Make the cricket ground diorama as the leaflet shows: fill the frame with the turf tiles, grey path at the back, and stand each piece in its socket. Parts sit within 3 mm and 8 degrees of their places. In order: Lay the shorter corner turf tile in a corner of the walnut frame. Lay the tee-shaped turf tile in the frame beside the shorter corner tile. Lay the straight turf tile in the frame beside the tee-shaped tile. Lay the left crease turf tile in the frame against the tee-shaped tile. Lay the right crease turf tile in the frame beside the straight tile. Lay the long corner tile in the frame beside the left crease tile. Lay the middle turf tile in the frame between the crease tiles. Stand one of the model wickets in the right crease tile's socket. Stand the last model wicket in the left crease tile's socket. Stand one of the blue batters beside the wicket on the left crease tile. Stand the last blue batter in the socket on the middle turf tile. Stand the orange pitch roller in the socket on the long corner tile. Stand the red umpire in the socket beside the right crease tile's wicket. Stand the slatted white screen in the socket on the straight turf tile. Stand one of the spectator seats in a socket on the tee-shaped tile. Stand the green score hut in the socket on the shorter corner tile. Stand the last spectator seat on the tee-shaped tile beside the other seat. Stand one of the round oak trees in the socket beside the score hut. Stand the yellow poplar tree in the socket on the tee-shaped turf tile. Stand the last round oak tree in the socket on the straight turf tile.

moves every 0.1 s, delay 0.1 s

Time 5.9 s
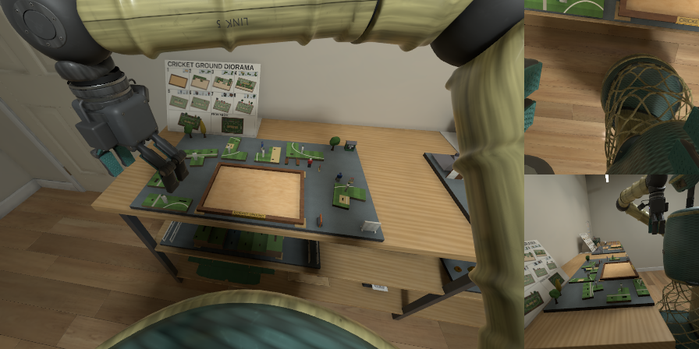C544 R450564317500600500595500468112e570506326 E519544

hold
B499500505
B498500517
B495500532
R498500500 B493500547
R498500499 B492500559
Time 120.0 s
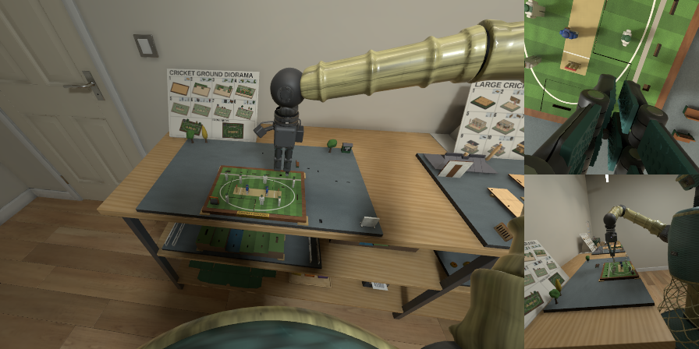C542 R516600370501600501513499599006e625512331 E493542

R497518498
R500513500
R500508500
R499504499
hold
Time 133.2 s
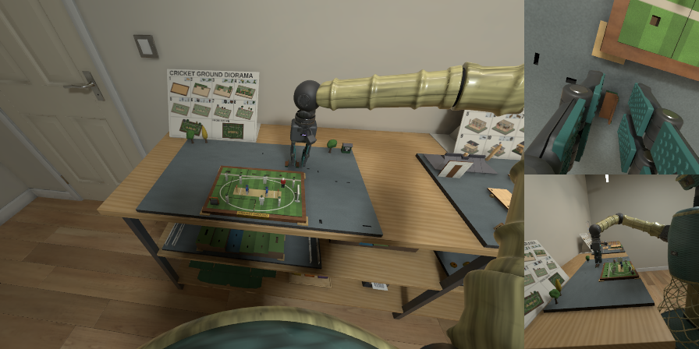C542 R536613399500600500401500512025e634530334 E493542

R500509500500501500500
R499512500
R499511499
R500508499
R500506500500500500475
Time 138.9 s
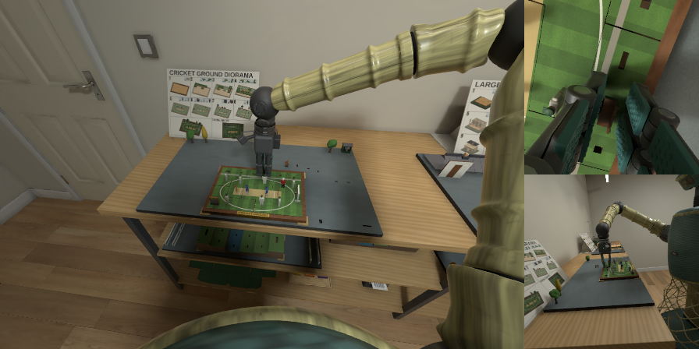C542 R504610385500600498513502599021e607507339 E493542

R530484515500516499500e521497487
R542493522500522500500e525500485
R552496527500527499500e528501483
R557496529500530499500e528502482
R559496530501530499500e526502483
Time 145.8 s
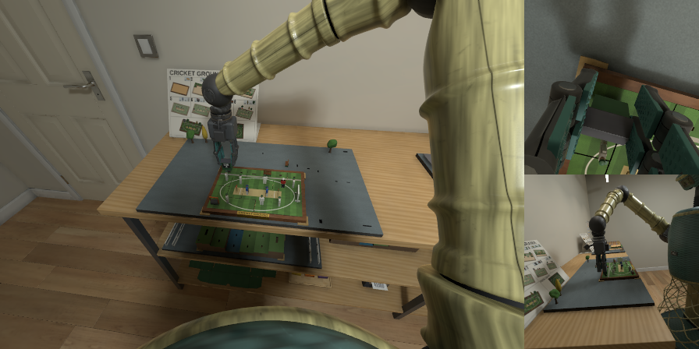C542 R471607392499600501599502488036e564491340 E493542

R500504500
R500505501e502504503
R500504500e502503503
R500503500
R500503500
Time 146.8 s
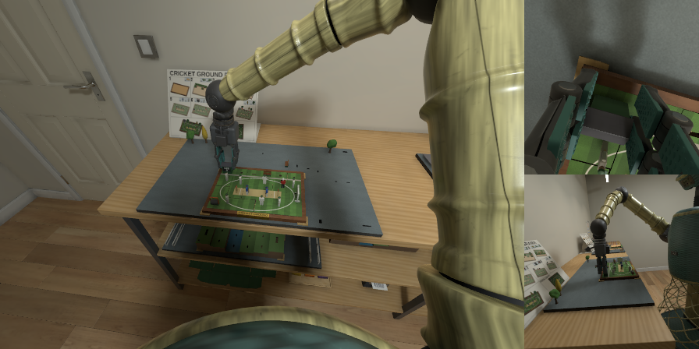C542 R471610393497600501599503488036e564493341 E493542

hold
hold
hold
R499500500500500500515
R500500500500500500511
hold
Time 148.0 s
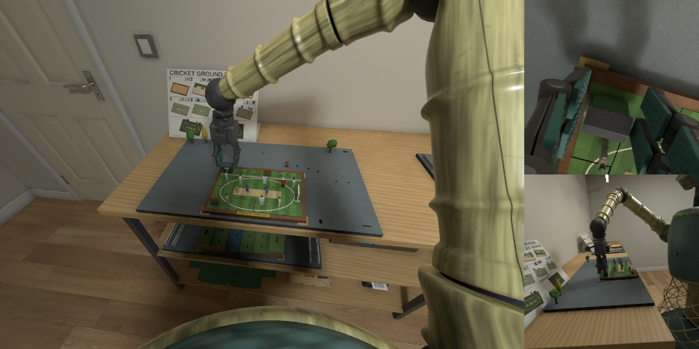C542 R471608392497600501599503488047e565492340 E493542

R521481504e520494492
R535495507499500499500e530501497
R550505513e537505498
R559509517e542507497
R562509516500500499500e544509495
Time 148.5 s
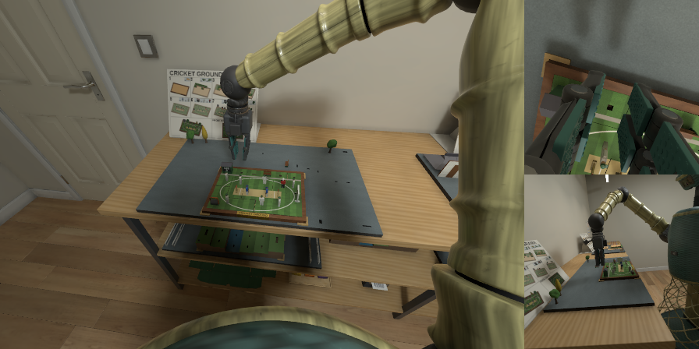C542 R486602395498600500599502488024e577490336 E493542

R562509515500500498500e542509494
R560509514e539509493
R555508513499500498500e535509493
R543509511e525509496
R528512508e515508499
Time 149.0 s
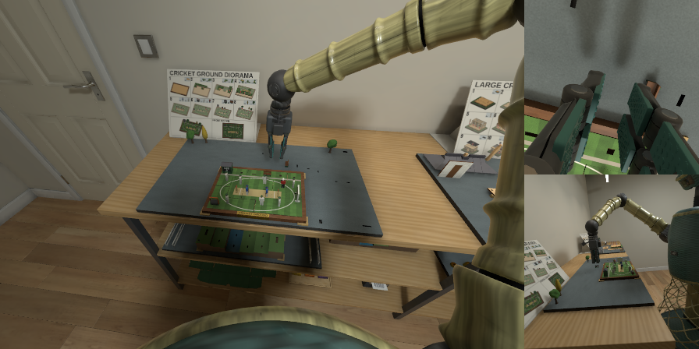C542 R521607404499600500599501488024e602496333 E493542

R514512505e506505502
R504510502e500503503
R500505500e498501502
R499502500
hold
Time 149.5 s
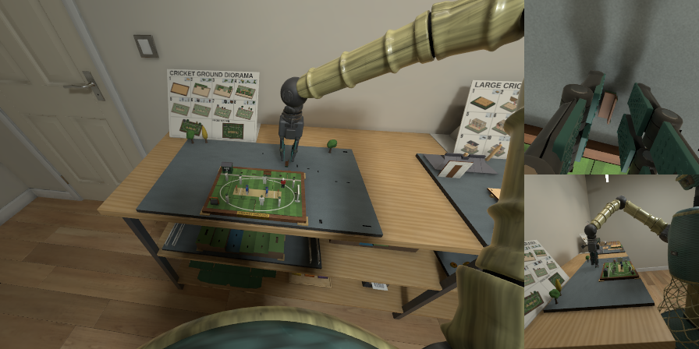C542 R527612406500600499599500488024e604498334 E493542

hold
R499504499
R499508499
R499511500
R499511500
R500510499
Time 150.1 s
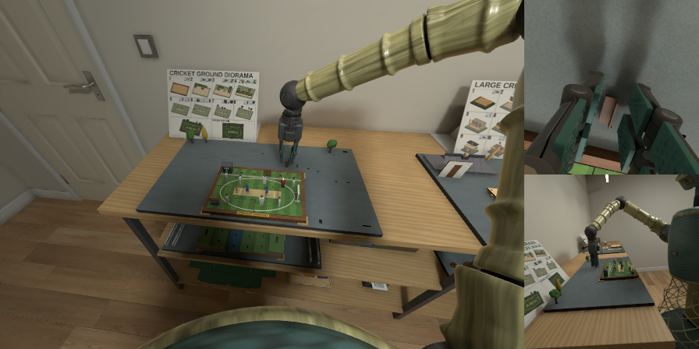C542 R526615406500600499599500488024e603499335 E493542

R500507500500500500476
hold
hold
hold
R500498499
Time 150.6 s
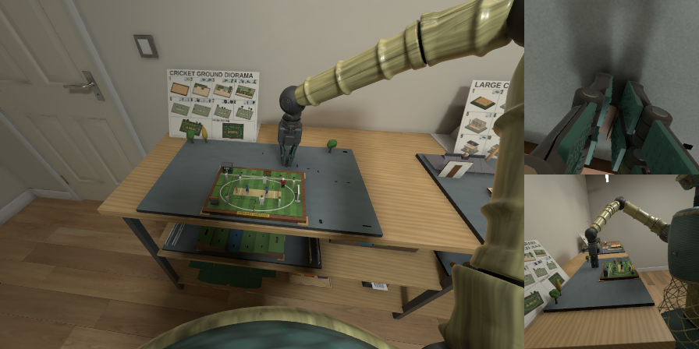C542 R526619406500600499599500488012e602500336 E493542

R500493500e503499498
R499485499500499500500e504497495
R496478498500495500500e503494494
R491476496500489500500e502495495
R482481491500477499500e501499499
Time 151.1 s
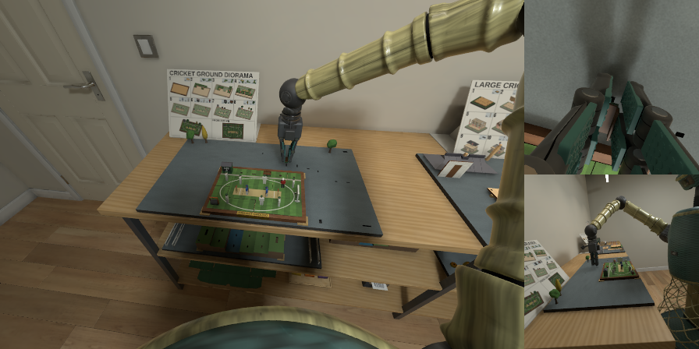C542 R525611405500600500600500496012e604498334 E493542

R474488485500466500500e500504503
R470492481500460500500e499507506
R467493479500457500500e497508508
R466493479500456500500e495509510
R465493480499455500500e493509511
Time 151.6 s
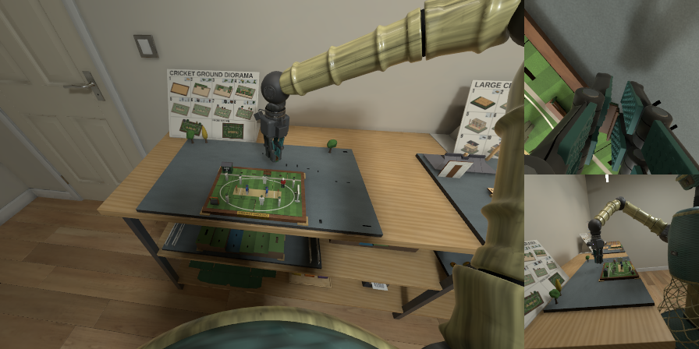C542 R508605396501600501576499564012e602501337 E493542

R466493480499456500500e491509511
R467493480500458501500e490508510
R473500483500465501500e491509510
R480508487500475500500e491510511
R488515493499486500500
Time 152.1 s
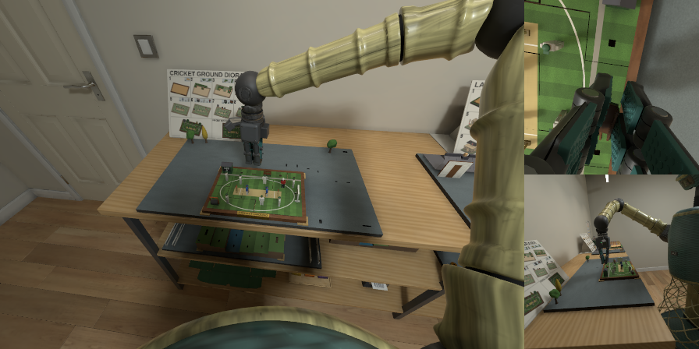C542 R493605386501600501518499598012e597505343 E493542

R495517498500494501500
R499514499500498501500
R500509499
R499504500
hold
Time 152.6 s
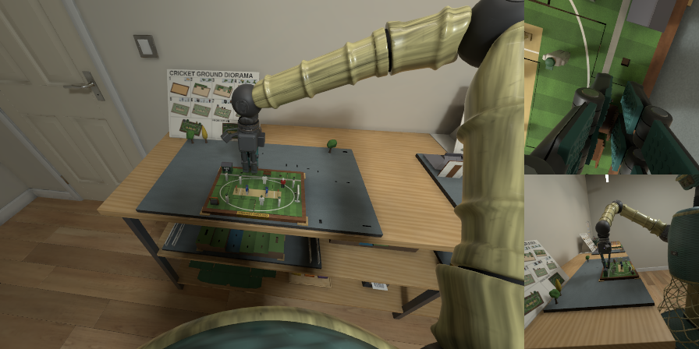C542 R491611386500600500512500599012e596508345 E493542

hold
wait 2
R500500500
R501502500497500500500
R501504501495500500500
R500505501496501500500
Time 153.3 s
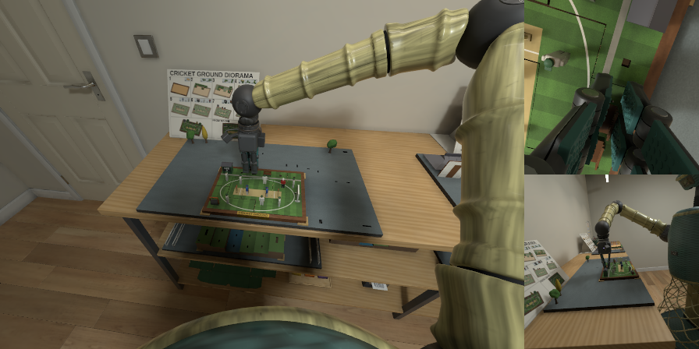C542 R492612386500600496512504599012e596510346 E493542

R498505500
R498504499
R499505500
R500504501
R500504500
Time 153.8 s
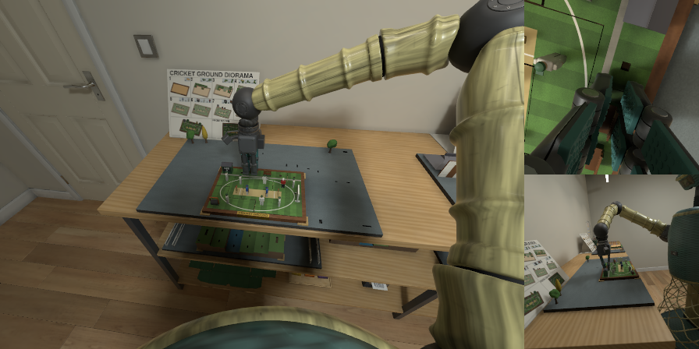C542 R491614386500600495513505599012e595511347 E493542

R500504500
R501505500
hold
hold
R500500500
hold
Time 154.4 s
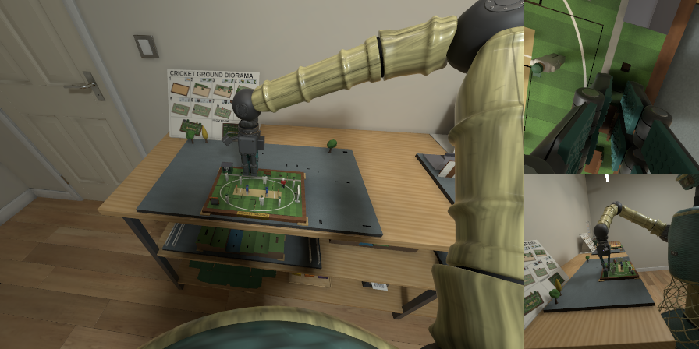C542 R491615386500600495513505599012e594511348 E493542

hold
hold
R500500500500500500515
R500500500500500500509
hold
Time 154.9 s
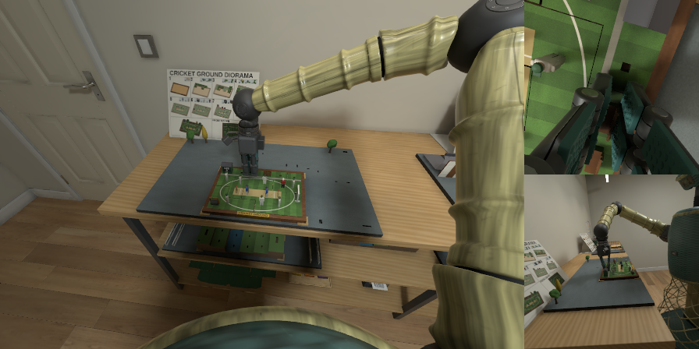C542 R491615386500600495513505599018e595511347 E493542

hold
R500498500
R500494500
R499486501
R495475504500500501500
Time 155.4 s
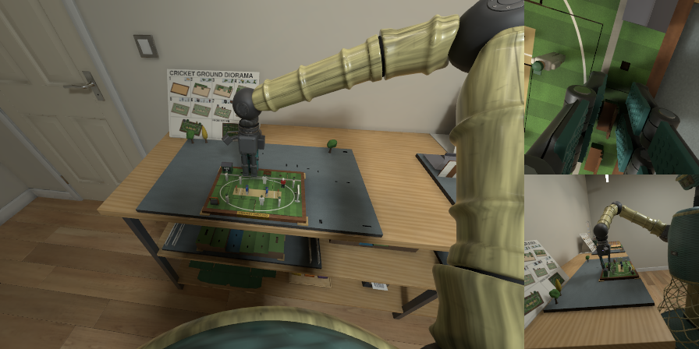C542 R492613386500600495513505599021e595509346 E493542

R488469510501500502530e496494497
R477474519501500503500e487499504
R467484528501500504500e476505511
R458491535501500505500e468509516
R454493538502500506500e465513517
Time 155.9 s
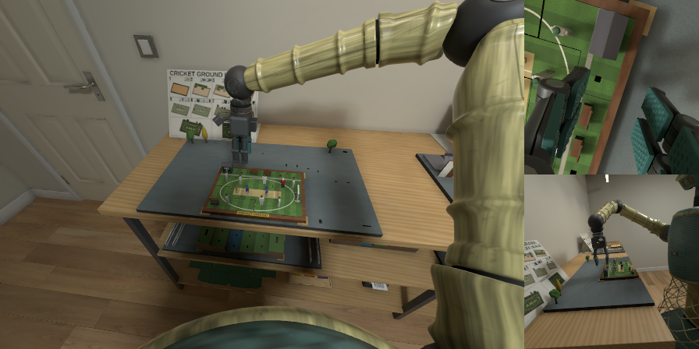C542 R482601394495600496513504599051e589509348 E493542

R453491539503500507500e464514517
R453491539503500507500e463515516
R452491540503500507500e460516515
R451492540503500507500e458518513
R450491540503500507500e455519512
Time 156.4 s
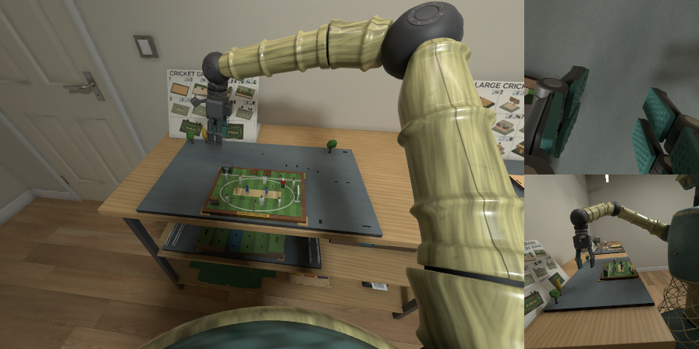C542 R455596417483599499512503599051e564519358 E493542

R451492540503500506500e453522511
R452493540503501507500
R456497538503501506500
R463503531503500505500
R472512522502500504500
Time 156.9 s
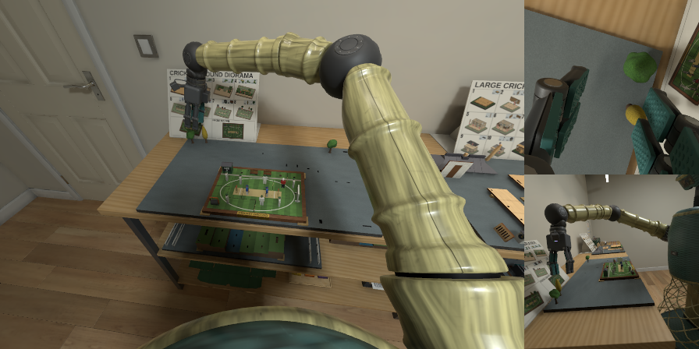C542 R430592438473596502512501599051e538531362 E493542

R483519514502501503500
R492521507
R498516502501500501500
R499510500
R500504500
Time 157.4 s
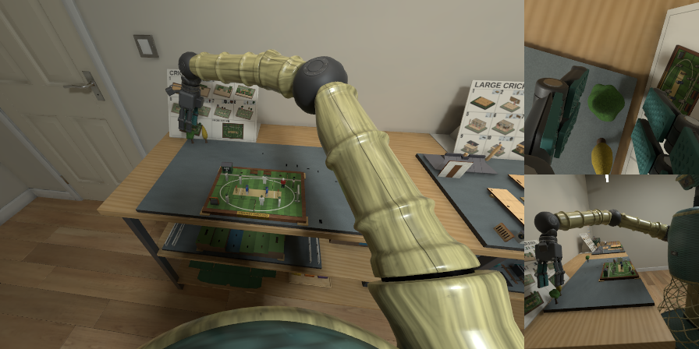C542 R424601443470595503512500599051e533537363 E493542

hold
hold
hold
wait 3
R501500500
Re503503501
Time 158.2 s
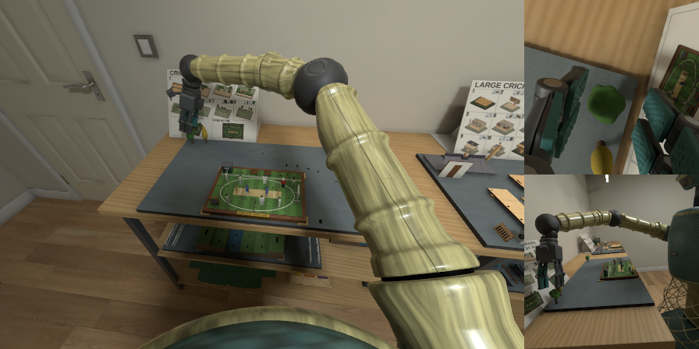C542 R424602443470595504512500599051e533537364 E493542

hold
hold
R499506499
R499513498
R499518499
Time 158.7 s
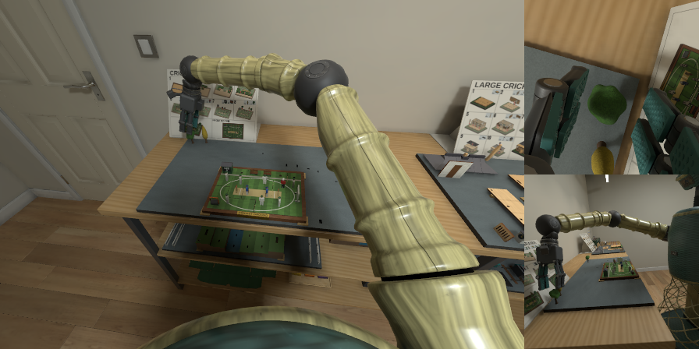C542 R424604443470595504512500599051e534539364 E493542

R500518500
R500515500
R500510499500500500460
R500504499500500500460
R500500500500500500460
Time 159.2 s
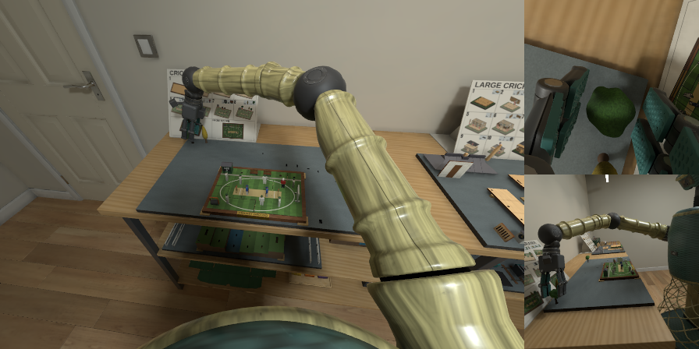C542 R424611443470595504512500599037e534542365 E493542

R500499500500500500463
R500499500
R500493500
R501485500
R503472498e506487496
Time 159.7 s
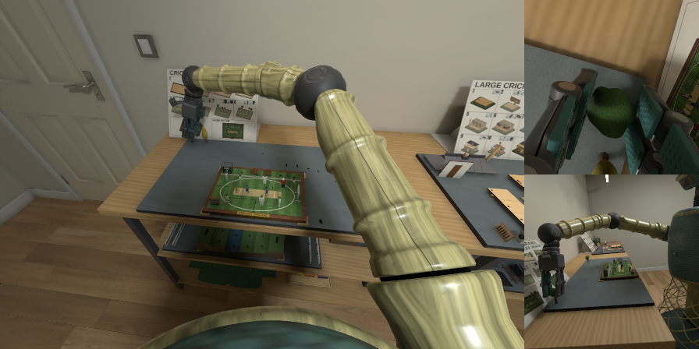C542 R424608443470595503512500599036e534540365 E493542

R507463494e511481496
R516462485e525473494
R526467475500500500500e540468493
R537478465e554469492
R545488459e562472490
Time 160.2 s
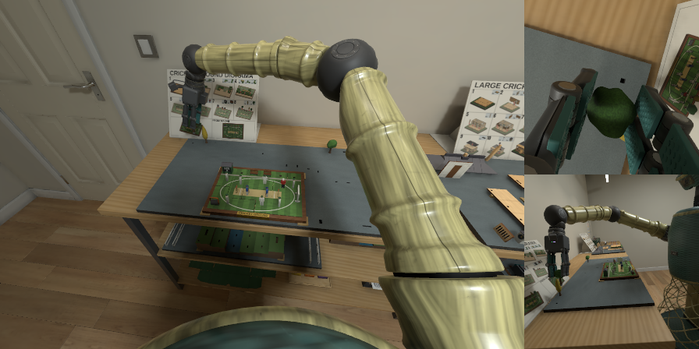C542 R435591433470595505513499599036e551525361 E493542

R547495456e562476487
R546497456e559479485
R547498456e557483483
R548499456e556485481
R548499456e555487479
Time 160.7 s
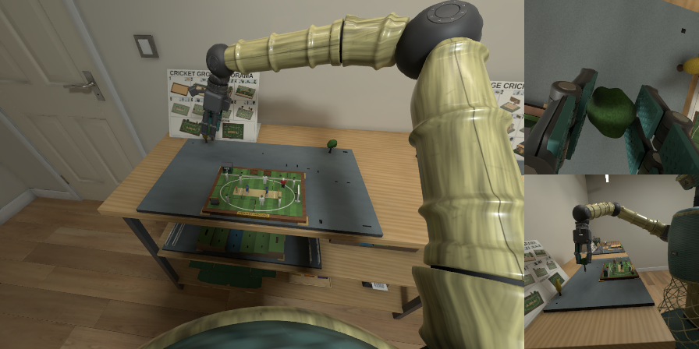C542 R458589412469595505513499599036e578515355 E493542

R546497457e552489477
R543502460e547494478
R539510464e541498481
R528522474e529504490
R517530483e517509498
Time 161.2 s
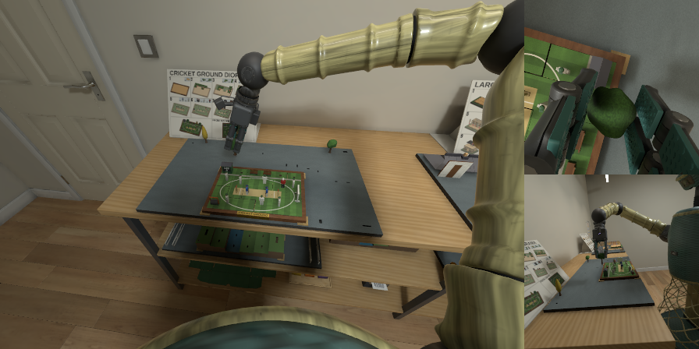C542 R481593390469595505513499599036e607511342 E493542

R508529492
R503522497
R501514498
R500510499
R500505500
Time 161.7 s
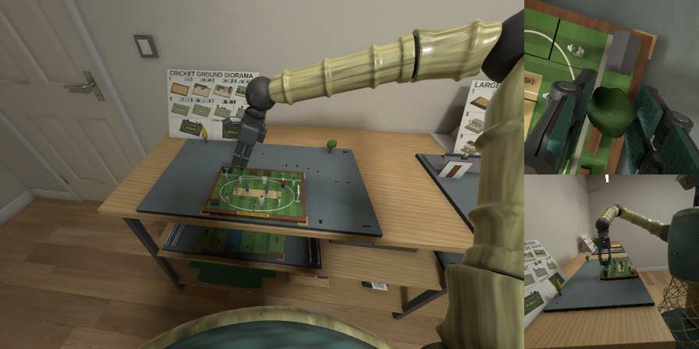C542 R484604387470595504512500599036e609514343 E493542

hold
hold
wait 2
R500500500500500501500
R501500499500499502500
R500501499499499502500
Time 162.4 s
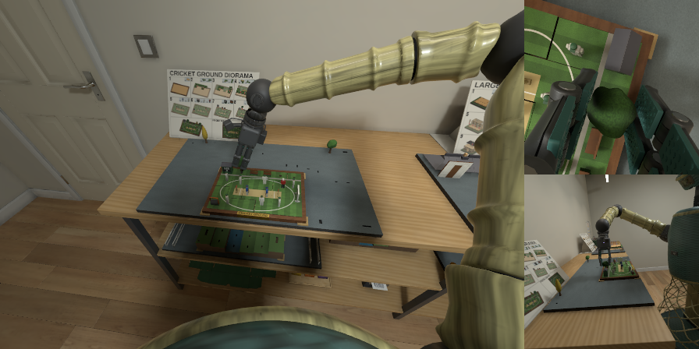C542 R484605387468595504512500599036e610515343 E493542

R498502499
R496504500
R497504500
R499504500
R500504500
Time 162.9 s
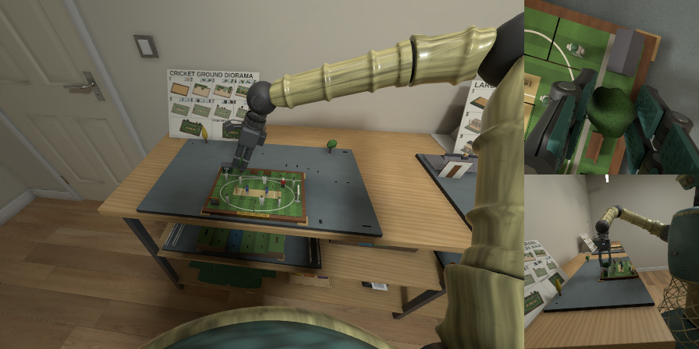C542 R483606387468595503512501599036e609516344 E493542

R500504499
R499504499
R499504500
hold
R499503500500500501500
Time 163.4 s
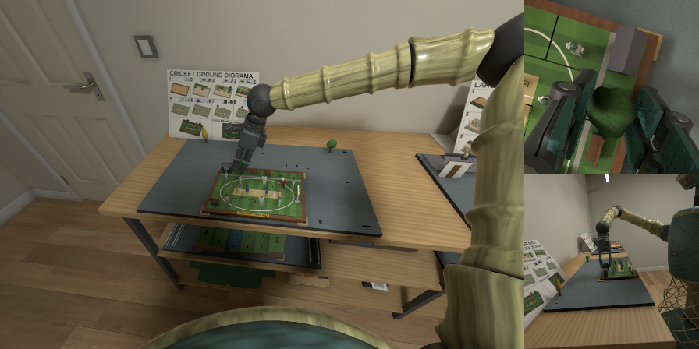C542 R483607387468595503512501599036e609516344 E493542

hold
hold
R499500500500500500500
hold
hold
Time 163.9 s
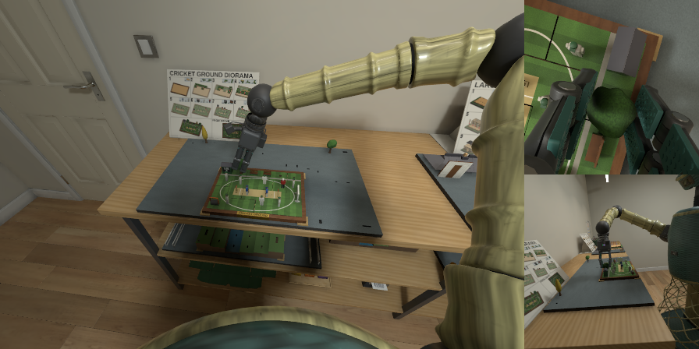C542 R484607387467594503512501599036e609516344 E493542

hold
R500500500500500500500
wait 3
R499500500500500500515
R499500500500500500511
hold
hold
R500499499
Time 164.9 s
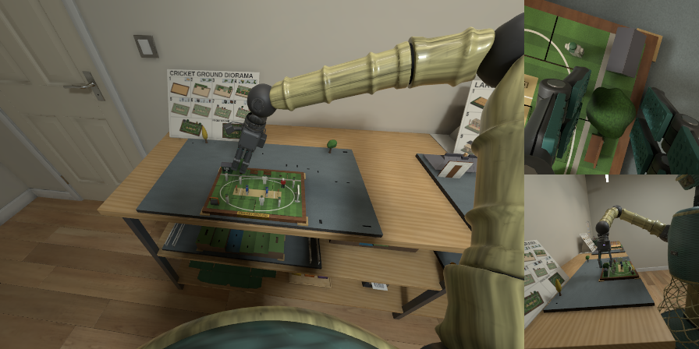C542 R483607387467594503512501599048e609516344 E493542

R500496500
R500490500
R499480502
R497472504500500500486
R490475511500500498500e488492501
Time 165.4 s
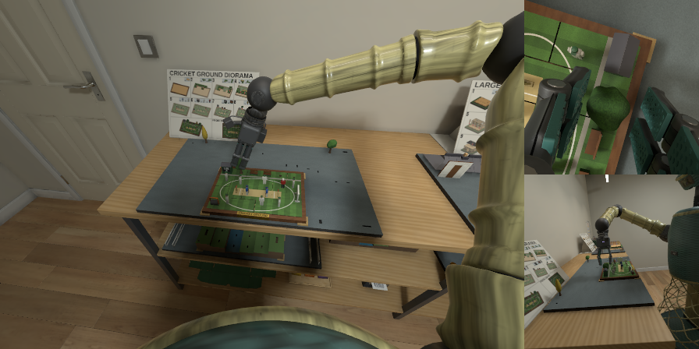C542 R483601388467594503512501599048e609514343 E493542

R483485521500500496500e474496510
R473494533499500494500e459498517
R467498540499500493500e446500521
R463499544500500492500e439503522
R461498545500501492500e435505520
